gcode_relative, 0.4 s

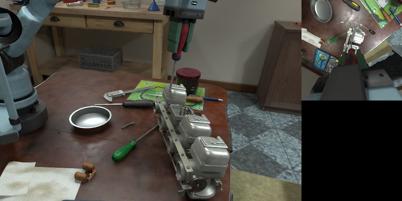R 393 -281 267, -11 0 -99, 98 14 -11, 31. Camera 26 -741 424, 47 74 -48, 85 -52 3

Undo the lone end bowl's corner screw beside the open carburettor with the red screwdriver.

G91 G1 X1.1 Y-0.7 Z7.5 A-2.8 B-0.2 C-23.5 S22.0
